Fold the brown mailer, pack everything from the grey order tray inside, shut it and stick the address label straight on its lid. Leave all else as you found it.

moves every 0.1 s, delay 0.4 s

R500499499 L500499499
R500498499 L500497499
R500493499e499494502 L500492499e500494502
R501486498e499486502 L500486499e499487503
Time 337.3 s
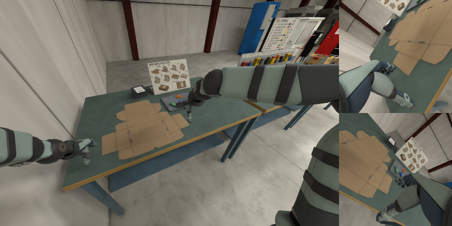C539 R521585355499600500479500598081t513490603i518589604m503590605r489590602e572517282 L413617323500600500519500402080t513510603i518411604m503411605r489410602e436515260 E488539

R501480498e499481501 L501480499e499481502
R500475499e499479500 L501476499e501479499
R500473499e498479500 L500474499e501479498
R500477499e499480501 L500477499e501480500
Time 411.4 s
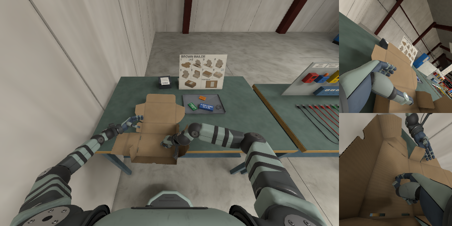C550 R501670325507600495417509555000t528566579i524594601m504534554r492531550e583604298 L456647358600497495495489401076t512505605i518416605m503417605r490416602e398617270 E500550

L501500482
Ri499500501 L501494481498500500500e487492487
L501491481497500500500e485488486
L501492479497500500500
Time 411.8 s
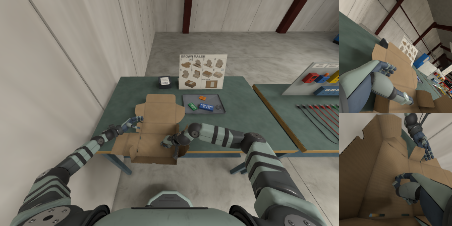C550 R500670324507600495417509555000t528566579i524593602m504534554r492531550e583604298 L456648356600497496496489401076t512505605i518416605m503417605r490416602e397617268 E500550

Ri499501500 L501494478497500500500
L501496477497500500500r498502500e487487488
Ri499500500 L501499477497500500500e489488489
Ri499499500 L501502477496500500500
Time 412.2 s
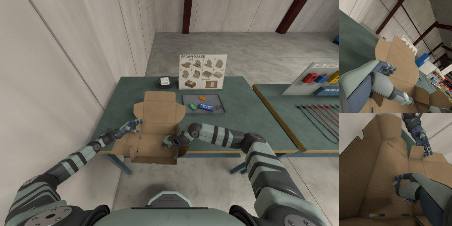C550 R501670325507600495417509555000t528566579i524593602m504534554r492531550e583604298 L456645348600497496496487401076t512505605i518416605m503417605r490415602e392614262 E500550

Ri499500499 L501505477496501500500
L501508479496501500500r497502501
Ri499501499 L501507487
Ri499499499 L500504495
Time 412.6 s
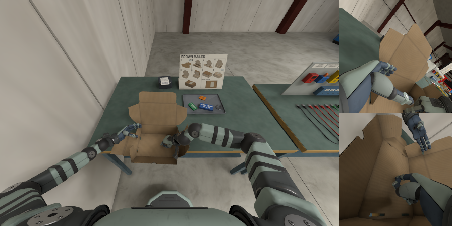C550 R501670325507600495417509555000t528566579i524593603m504534554r492531550e583604298 L456644339600497497497483401076t512505605i518416605m503417605r491415602e386609256 E500550

Ri499499500 Lr496500500
Ri499498500
R501501498500500499500i499498501
R499489494502500502500
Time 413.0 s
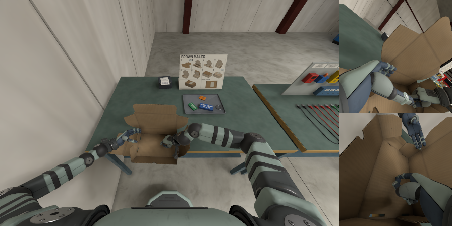C550 R501670325507600495417509555000t528566579i524594601m504534554r492531550e583604298 L457645332600497496496480402076t512505605i518416605m503417605r491417602e384606252 E500550

R497475489505499506500e514498495 Lr496499500
R495474483508502511500
R493481477509504514500i501500501
R492485475510505515500 Lr495498499
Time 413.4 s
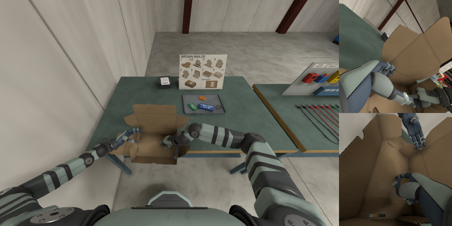C550 R501670324507600496417508555000t528566579i524593601m504534554r492531550e583604298 L457645332600497496496480402076t512505605i518416605m503417605r490417602e384606252 E500550

R491488476510506515500i501500500e519524470 Lr496498499
R490493477509506513500e513533464
R489499477509506511500 Lr496498500
R489502477509506510500
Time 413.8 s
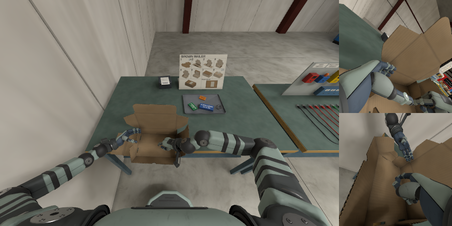C550 R497660317490599508419487557000t528566579i524592602m504534554r492531550e591606293 L457645332600497496496481402076t512505605i518416605m503417605r490417602e383606252 E500550

R488504476509506510500 Lr496498500
R488505477510506510500
R488508476511507510500e478536458
R487510475510507510500e476529468
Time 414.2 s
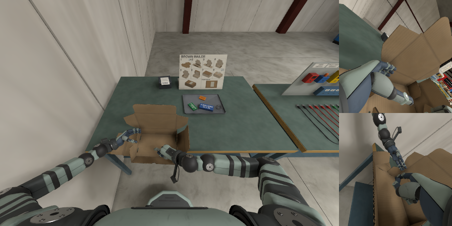C550 R492657308473594523429465561000t528566579i524592602m504534554r492531550e596619279 L456645332600497496496481402076t512505605i518416605m503417605r490416602e383606252 E500550

R485515472511506510500e470519492
R483522469512506510500e465517494
R484525477510505508500e469516486
R488524496
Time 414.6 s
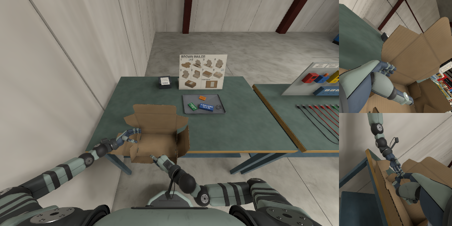C550 R486660298463584538442446561000t528566579i524592602m504534554r492531550e590634263 L457645332600497496496481402076t512505605i518416605m503417605r490416602e384606252 E500550

R494517512
R500504519497499498500
R503494518493498495500
R504489516491498492500
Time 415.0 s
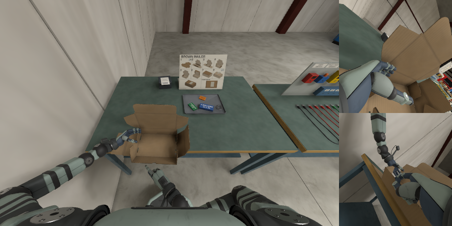C550 R479669288456573553453431556000t528566579i524592602m504534554r492531550e577642257 L457645332600497496496481402076t512505605i518416605m503417605r490416602e384606252 E500550

R504489515490498491500
R504490516489497490500i499500500
R504492514491498492500 L501505498502500500500
R503496507 L500508496508500500500
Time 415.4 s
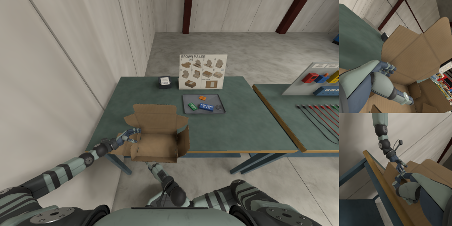C550 R479670296459578548449437559000t528566579i525592602m504534554r492531550e576640262 L457645332600497496496481402076t512505605i518416605m503417605r490416602e384606252 E500550

R502499502499500499500i498501500 L499510495513501499500
L499510494515501499500
L500510495515501499500r495498499
Ri498502500 L500510496515501499500
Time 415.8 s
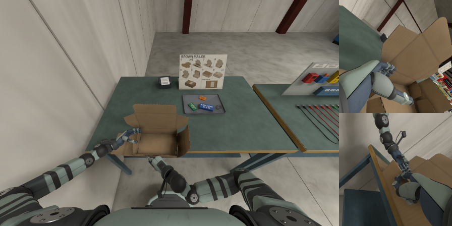C550 R480667301468588535440452565000t528566579i525590602m504534554r492531550e579634272 L457646332600497496496485401076t512505605i518416605m503417605r490416602e384607252 E500550

L501509496513499499500
Ri499503499 L504507498507494499500
Ri499503499 L506506499502490498500
L507505499501489498500r497500500e507512487
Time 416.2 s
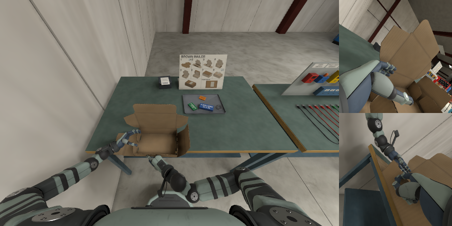C550 R480667301468588535440453565000t528566579i524591602m504534554r492531550e580634273 L456648330600496494494509401076t512505605i518416605m503417605r489415602e387613252 E500550

Ri499503499e500502497 L507506499501490499500
L505507499501493499500t499501499r497501501
Ri500503499 L503508499501496499500t497502499
Ri500503499 L502509499502499499500r497502501
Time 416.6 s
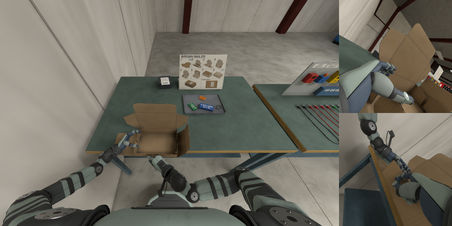C550 R480667302468588535440453565000t528566579i524591602m504534554r492531550e580634273 L457650330600494504505521402075t514504605i518416605m503417605r489414601e391618251 E500550

L501509498502500500500t494504499
Lt492505498
Lt490506498
Ri500500499 Lt489507498
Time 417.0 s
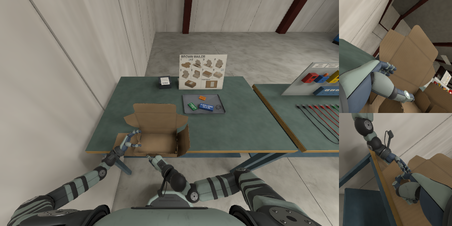C550 R480667302468588535440453565000t528566579i524593602m504534554r492531550e580634273 L459650331599493513514525404073t517502605i518416605m503417605r489415602e393622248 E500550

Lt488509497r497501500
Ri501499500 Lt487509497
Ri501499501 Lt486508496
R501499498i500498501 Lt485509496
L500509497t485509496
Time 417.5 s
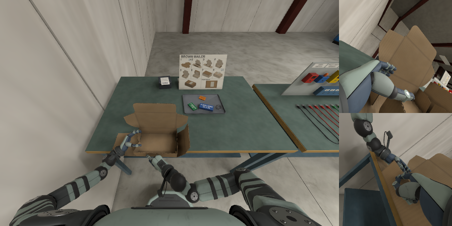C550 R480667302468588535440453565000t528566579i524594601m504534554r492531550e580634273 L459650331599493513514527405072t518502605i518416605m503417605r489416602e393623248 E500550

Ri500499500 Lt486510496
Lt485510495
hold
R500500499 Lt485509495
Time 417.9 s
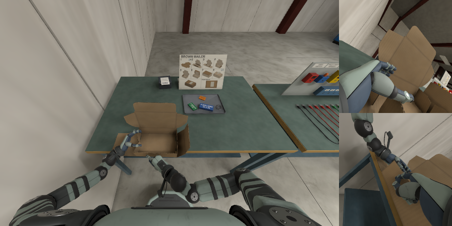C550 R480667301468588535440453565000t528566579i524593602m504534554r492531550e580634272 L459650331599493513514527405073t516502605i518416605m503417605r489416602e393622248 E500550

R504499491 Lt485510495
R510497482 Lt485510495
R524493482500498501500
R539491488501497502500e544481491
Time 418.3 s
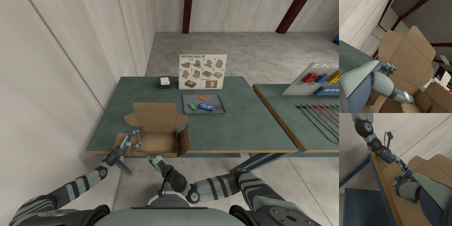C550 R480667301468588535440453565000t528566579i524592602m504534554r492531550e580634272 L459650331599493513514527405074t514503605i518416605m503417605r489416602e393622248 E500550

R548490492501496502500e553471489 Lt485509494
R549490492502496502500
R549489491502496503500
R547489491501495503500 Lt486509494
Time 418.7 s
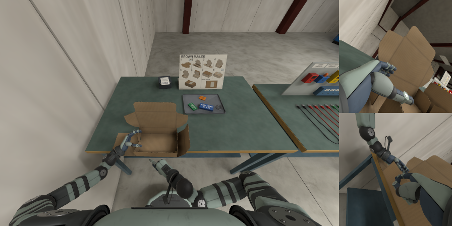C550 R488665295467588535439452564000t528566579i524592602m504534554r492531550e585634270 L459650331599493513514527405076t513505605i518416605m503417605r489416602e393622248 E500550

R546489495501494501500
R547488499501494500500 Lt488509494
R546485505501492498500 Lt490509495
R544483510500490495500 Lt491509495
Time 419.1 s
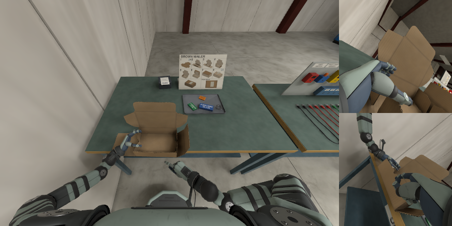C550 R509660291462586535437448558000t528566579i524592602m504534554r492531550e607619264 L458650331599493513514527405075t510505604i518416605m503417605r489416602e393622248 E500550

R543483513499489494500 Lt494509495r497502500
R544483514499489494500 Lt495508496
R540484517500489494500 Lt498507496
R533485522501488494500 Lt497504497
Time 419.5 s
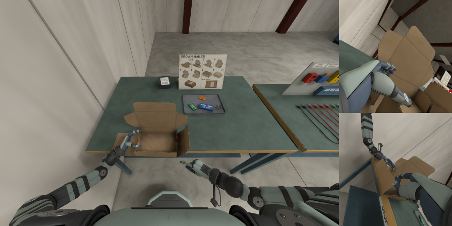C550 R530654292459586532430448550000t528566579i524592602m504534554r492531550e624594253 L458650331599493513514527405077t509506604i518416605m503417605r489416602e393622248 E500550

R520489534501486495500 Lt499503497
R507493545502485495500 Lt495502498
R500494552503484495500 Lt495504498r497501501
R499494550503485496500e489509550
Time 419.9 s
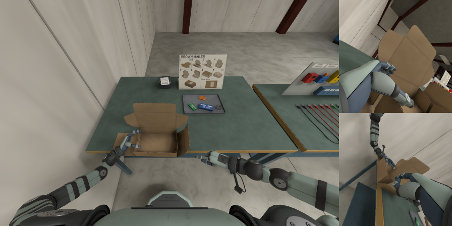C550 R549647299463589525418455537000t528566579i524592602m504534554r492531550e628578238 L458651331599493513514527405079t513508602i518416605m503417605r490416602e393622249 E500550

R498496531502491498500 Lt496505498r497500501
R498499509501497499500 Lt493505498
Lt494505498
Lt492505498r495500500
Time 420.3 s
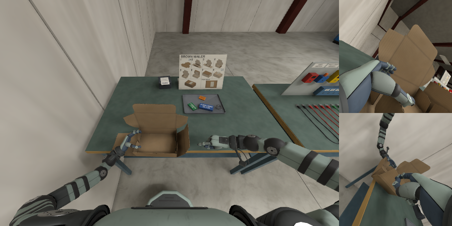C550 R552643318464591520409460515000t528566579i524592602m504534554r492531550e627579251 L458651330599493513514527405079t516508602i518416605m503417605r490417602e393622248 E500550

Lt496504498
Lt493503498
R498500501 Lt492502499
R498500501 Lt493502499r495501500
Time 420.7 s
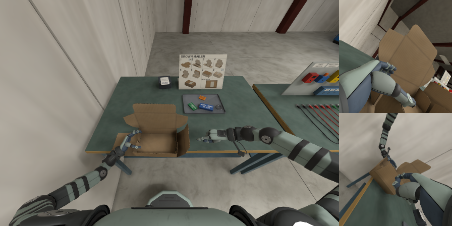C550 R552642323464591519408461510000t528566579i524592602m504534554r492531550e625581259 L458651330599493513514527405080t516510602i518416605m503417605r490416603e393622248 E500550

Lt492502499
Lt494502499
Lt494502499
Lt495501499r495500500
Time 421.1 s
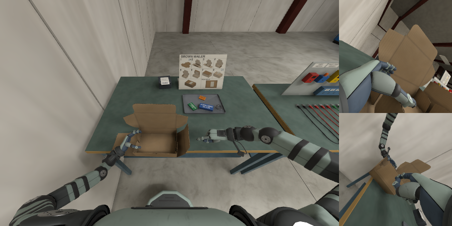C550 R552643323464591519408461510000t528566579i524592602m504534554r492531550e625581259 L458651330599493513514527405080t516510602i518416605m503417605r490416602e393622248 E500550

Rt500499501 Lt493501499
Rt499488512i498499501m500499509r500499503 Lt493501499
Rt495467524i496498502m500507532r500498520 Lt493501499
Rt488438525i494497502m499530547r498520547 Lt494500499
Rt489441516m500550542r497551549 Lr495501499
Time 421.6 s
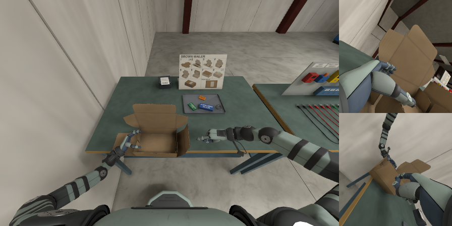C550 R552643323464591519408461510000t528566579i524592602m504534554r492531550e625581259 L458651330599493513514527405080t516509602i518416605m503417605r490416602e393622248 E500550

Rt489452502i497498501m500546522r498557533 Lt494500499
Rt494474496m499529505r499544509
Rm499516500 Lr495500500
Rr500508498 Lt494501499
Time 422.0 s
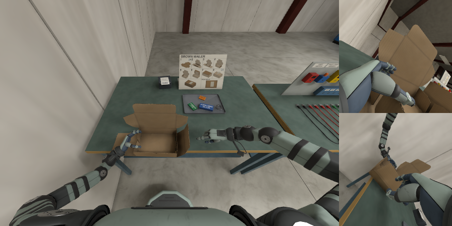C550 R552643323464591519408461510045t519516607i519590604m505556600r490545594e625581259 L458651330599493513514527405078t515507603i518416605m503417605r490416602e393622248 E500550

Rt499498499 Lr495500501
Rt499505501i500499501m500499500r500500499 Lt494502500
R495500501500498500500t500509501i500495501m500494500r500496500 Lt494502500
R490500502501497500500t500509501i500492501m500491500r500492500
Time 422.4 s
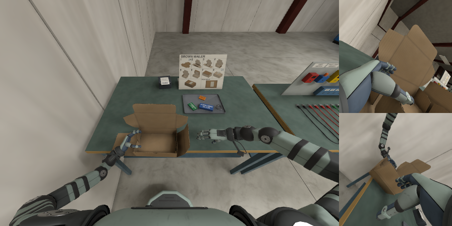C550 R552643323464591519408461510081t513491604i518589604m503587605r489588603e625581259 L458651330599493512514528405076t515506603i518416605m503417605r490416601e393622248 E500550

R488501502501497499500m500489500r500490500 Lt494502499
R488501501501496499500t500505500i500495500m500496500r500495500
R488501501501496499500i500495500m500496500r500495500
R488501502501497499500i500495500m500497500r500496500 Lt492504498
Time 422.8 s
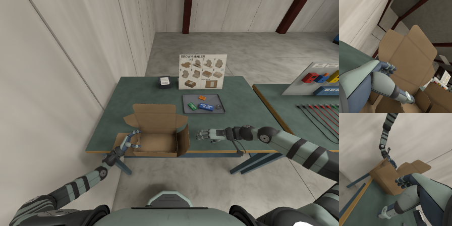C550 R550643324463591519408461508074t513498604i518584605m503584606r489586602e624581261 L458650330599493513514527405075t517504604i518416605m503417605r489416602e393622248 E500550

R488501502501497499500t500509501i500496501
R488501502501496500500t500501500i500499500m500499500r500499500
R484500502501497500500i500499500m500499500r500499500
R478499501
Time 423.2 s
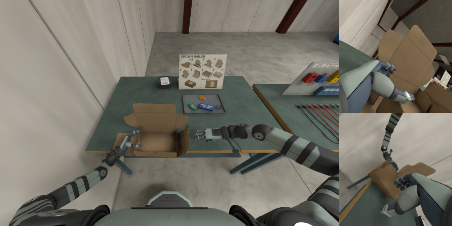C550 R546643325464591518407462503064t513502604i518578605m503578606r489579602e623582264 L458650330599493513514527405073t518502604i518416605m503417605r489416602e393622248 E500550

R474496500500499498500 Lr496500500
R471494500e491505514 Lt491504499
R470493501500500497500
R470494500500501497500
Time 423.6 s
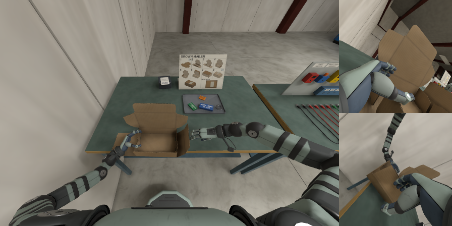C550 R539643326463591518407463498059t513504605i518575606m503576606r490576602e620582269 L458650330599493513514527405073t518502604i518416605m503417605r489416602e393622248 E500550

R470496500500501497500
R470500500500501496500
R471506500500501495500
R473510500500501494500i500501500
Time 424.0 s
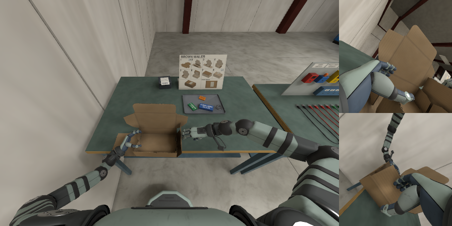C550 R526642326467593518406467498059t513503604i518575606m503575606r490576602e615584278 L458651330599493513514527405073t518502605i518416605m503417605r489416602e393623248 E500550

R478516500500501493500
R483521500500501493500
R490526499500501493500 Lr497500500
R495527499500501494500e487513508
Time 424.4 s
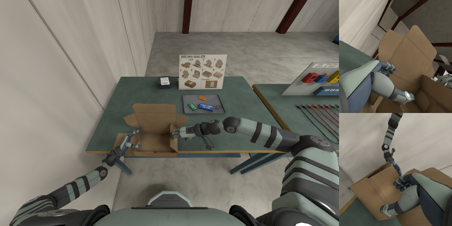C550 R513644326474595518404474500059t513503604i518574606m503575606r490576602e608585287 L458651330599493513514527405073t517502605i518416605m503417605r489416602e393623248 E500550

R498519499500501496500 Lt492505498
Ri500501500
hold
hold
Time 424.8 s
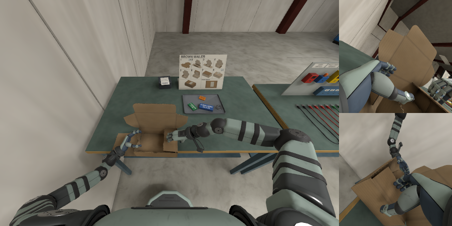C550 R509653326483597518402482501059t513503604i518575606m503575606r490576602e602587292 L459651330599493513514527405072t517502605i518416605m503417605r489416602e393623248 E500550

R501507500500500499500t500503500i500498500m500497500r500497500 Lr496500501
R503513500500500498500t500507500i500494500m500493500r500493500
R503513501499500499500t500510500i500491500m500490500r500490500
R502510502498500500500t500511500i500501500m500501500r500489500 Lr496501500
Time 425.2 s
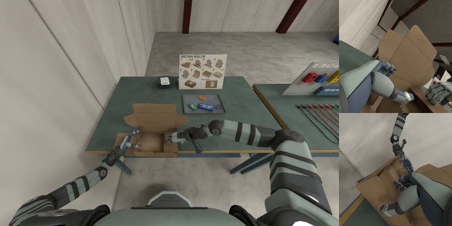C550 R509656326485597518401484502060t513503604i517576605m503576606r490576602e600590293 L459650330599493513514527405072t517501604i518416605m503417605r490416602e393622248 E500550

R501508503498499501500t500505500i500498500m500500499r500499500 Lt491505499
R501506504498499501500 Lr496502500
R500506504497499501500t500503500i500493500m500495500r500499500
R500506504497500502500t500504499m500495500r500499500
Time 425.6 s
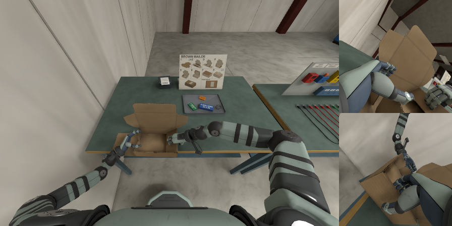C550 R510660326486598517401485502048t513510605i517571605m503570606r490568602e600591293 L459650330599493513514527405072t518501604i518416605m503417605r489415603e393622248 E500550

R500505503498500502500i500494500r500499500 Lr497501500
R502505503498500502500t500504500i500494500m500496500r500499500 Lt491505498
R503504502497500502500t500504500m500496500
R503504502498500501500i500495500 Lt491506498
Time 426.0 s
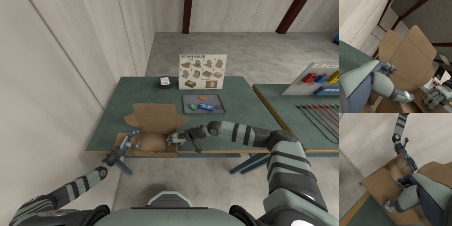C550 R510662327483598513402483500043t513515605i518571605m503570605r490567602e599592294 L459651330599493513514527405073t517502605i518416605m503417605r489416602e393622248 E500550

R504504501498500501500t500504499i499494499m500496499 Lr496501500
R504504501498500502500t500505499i499493499m500495499r500499500
R504503501t500506499 Lt491506498
R504502500499500500500t500506499i500494499m500496500r500499500
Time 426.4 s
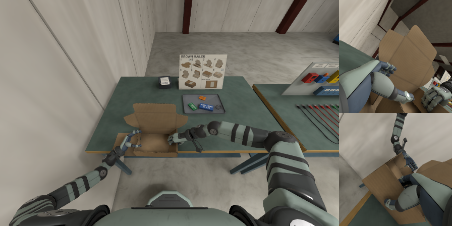C550 R510664328480597509402479501035t513519604i518567605m503566605r490566602e598593293 L459650330599493513514527405073t517502605i518416605m503417605r490416602e393622248 E500550

R504502500t500506499i500493499m500496500r500498500
R504502501499500500500t501506499i500493499m500495500
Rt501506498i500492499m500495499r500498500
Rt500503499
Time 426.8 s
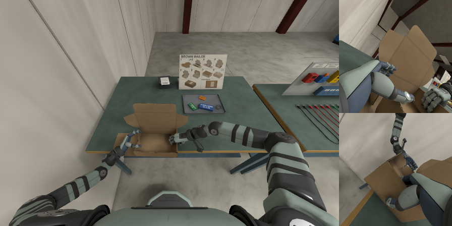C550 R511665328478597507403478501026t513524603i517563605m503563604r490565602e599594293 L459650330599493513514527405074t517503605i518416605m503417605r489416602e393622248 E500550

Rt500499500i500494499m500496499
Rt500497501i499496500r500499500
Rt500499500i499494499m500496499
R503501500t501512496i499488497m500492498r500497500
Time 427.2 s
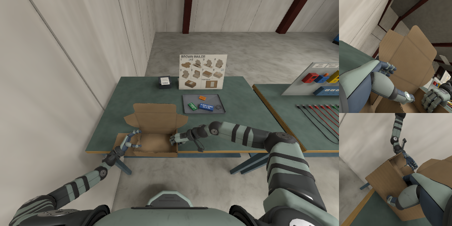C550 R512665328477597506403477501023t513526603i518562605m503562605r490562602e599594293 L459650330599493513514527405074t517503605i518416605m503417605r489416602e393622248 E500550

Rt501514495m500493498 Lr497500500
Rt501515495i500487497m500492498
R503501500t501514495i500487497m500492498r500497499
Rt502515495r500496499
R503501500t502516494i499486497
R504501500t502517493i499485496m500491498 Lr496500500
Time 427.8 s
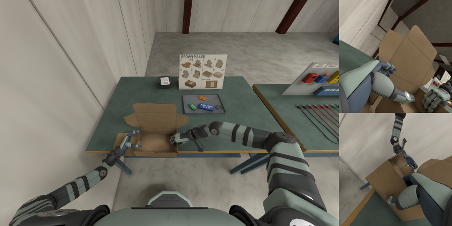C550 R512665328477597506403477501019t513528602i517560605m503560605r490561602e599594293 L459650330599493513514527405074t517503605i518416605m503417605r490416602e393622248 E500550

Rt502518493i499484496 Lt492506498
Rt502518492m500490497
R504501500
R505499500t502520491i500482495r500496499
R506497500
R506496501t503521490i500481494m501489496
R506495501t503522489i499480494m501488496r501495499
R507495501
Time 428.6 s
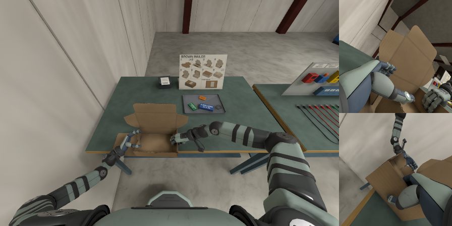C550 R513665328477597506403477500018t513529602i517560605m503560605r489560602e599594293 L459650330599493513514527405075t517504605i518416605m503417605r490416602e393622248 E500550

R507495501t502523489i499479493
R506496501t503524488i499478493m500487496 Lt491506498
hold
Rt503525487i499477492m500487495r500494499
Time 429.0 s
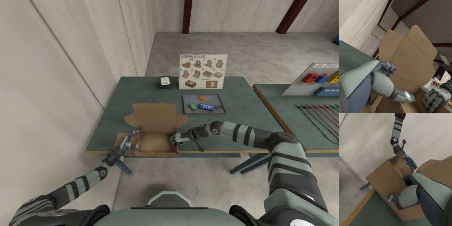C550 R513664327477597505403477500018t514530602i518560605m503560605r489560602e600593292 L459650330599493513514527405075t517504605i518416605m503417605r490416602e394622248 E500550

Rt503527485i500475491m501485495r500494499
hold
hold
Rt503527485i495481492r500495499
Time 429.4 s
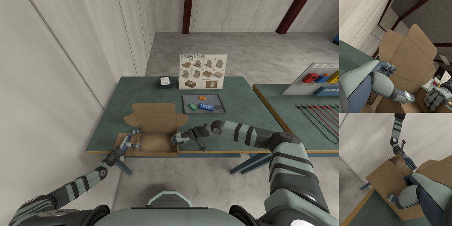C550 R514663328478597505403478500014t514532602i517558605m503559605r490559602e601592292 L459650330599493513514527405076t517505605i518416605m503417605r490416602e394622248 E500550

Rt503526485i494483493m499491497
Lt490505498
Rt502515493i499490496m500495498r500499500
Rt501501499i503498499m501499499r501500500
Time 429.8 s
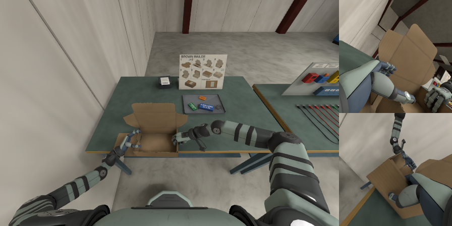C550 R514663328478597506402478501003t514535601i523551604m504552603r490554601e601592292 L459650330599493513514527405076t517505605i518416605m503417605r490416602e393622248 E500550

Rt501499500i503500500m501500500
Rt501499500i502500500m501500500r500501500
R501498500t500499500i501500500m501500500r500501500
Rm501501499r500502500
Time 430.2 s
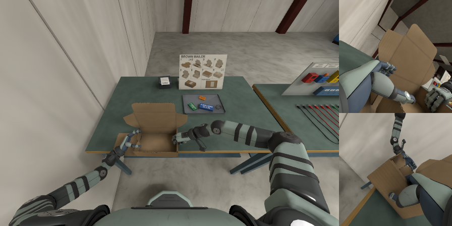C550 R514663328478598505402478501004t513536602i519552604m503552604r490554601e601592292 L459650330599493513514527405076t517505605i518416605m503417605r490416602e393622248 E500550

Rt500496500i501503500m500504499r500504500
Ri501503499m500504499
Rt500497500 Lr496501501
Rt499494501i498502500
